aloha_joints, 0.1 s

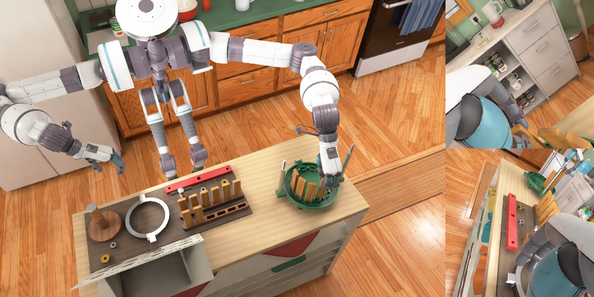R joints 69 92 -33 128 117 -64 -36, 490 -337 204, 0 0 -100, 35 94 0, 60, tips 21 18 153, 30 98 155, 6 98 154. L joints 114 60 -76 86 73 -64 20, 872 419 199, 3 1 -100, -99 13 -2, 7, tips 22 -44 153, 29 -72 155, 6 -71 155. Torso joints 420. Base. Camera 1389 -124 1252, -60 18 -78, 36 93 -6
[1.982, 1.044, -1.319, 1.501, 1.279, -1.112, 0.351, 0.06, 0.022, -0.044, 0.153, 0.029, -0.072, 0.155, 0.006, -0.071, 0.155, 1.212, 1.612, -0.569, 2.242, 2.047, -1.121, -0.624, 0.50, 0.021, 0.018, 0.153, 0.030, 0.098, 0.155, 0.006, 0.098, 0.154, 0.420, 0.000, 0.000, 0.000]

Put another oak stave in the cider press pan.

[1.980, 1.044, -1.317, 1.498, 1.289, -1.105, 0.334, 0.00, 0.022, -0.057, 0.149, 0.029, -0.063, 0.152, 0.006, -0.064, 0.152, 1.212, 1.612, -0.569, 2.242, 2.047, -1.122, -0.624, 0.50, 0.022, 0.018, 0.153, 0.030, 0.098, 0.155, 0.006, 0.099, 0.154, 0.420, 0.000, 0.000, 0.000]
